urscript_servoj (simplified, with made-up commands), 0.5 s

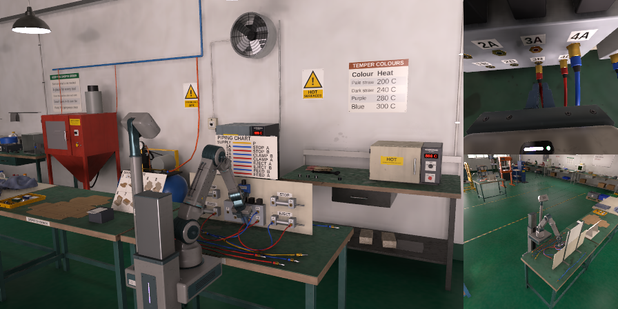R joints 16 26 15 118 -32 8 26, 603 -31 876, 49 0 -87, 0 -100 0, 7. Torso joints 455. Base. Camera -1316 -1062 1625, 85 50 -16, 50 -87 -3
servoj([0.2824, 0.4623, 0.2546, 2.0627, -0.5625, 0.1410, 0.4535])
rq_move(238)
set_torso([0.455])
set_base([0.000, 0.000, 0.0000])

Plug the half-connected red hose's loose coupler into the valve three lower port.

servoj([0.2822, 0.5016, 0.2610, 1.9984, -0.5596, 0.1587, 0.4453])
rq_move(235)
set_base([0.000, 0.000, -0.0001])
